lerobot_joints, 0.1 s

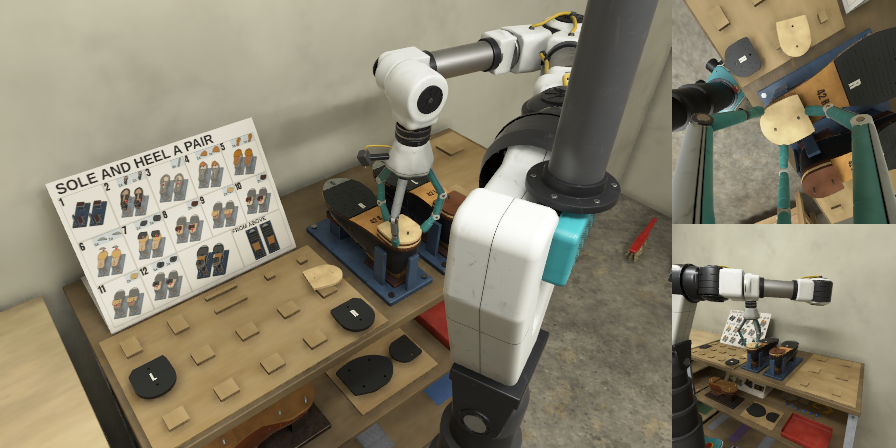R joints 80 81 -80 141 -94 91 -40, 277 -261 146, 2 -1 -100, 18 -98 2, 69, tips 0 -40 199, 36 21 199, -36 21 199. Torso joints 365. Base. Camera -67 510 823, 42 -66 -62, -84 -54 0
{"j1.pos": 80.2, "j2.pos": 80.7, "j3.pos": -80.4, "j4.pos": 141.1, "j5.pos": -94.2, "j6.pos": 90.6, "j7.pos": -40.3, "grip.pos": 40, "thumb_x.pos": 0.0, "thumb_y.pos": -40.0, "thumb_z.pos": 199.2, "index_x.pos": 35.8, "index_y.pos": 21.5, "index_z.pos": 199.4, "middle_x.pos": -35.8, "middle_y.pos": 20.7, "middle_z.pos": 199.4, "t1.pos": 364.5, "forward.pos": 0.0, "left.pos": 0.0, "turn_left.pos": 0.0}

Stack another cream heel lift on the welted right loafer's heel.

{"j1.pos": 80.0, "j2.pos": 80.8, "j3.pos": -80.5, "j4.pos": 141.1, "j5.pos": -94.5, "j6.pos": 90.4, "j7.pos": -40.4, "grip.pos": 34, "thumb_x.pos": 0.0, "thumb_y.pos": -38.9, "thumb_z.pos": 199.2, "index_x.pos": 35.8, "index_y.pos": 21.5, "index_z.pos": 200.4, "middle_x.pos": -35.7, "middle_y.pos": 20.7, "middle_z.pos": 200.3, "t1.pos": 364.5, "forward.pos": 0.1, "left.pos": 0.0, "turn_left.pos": 0.0}
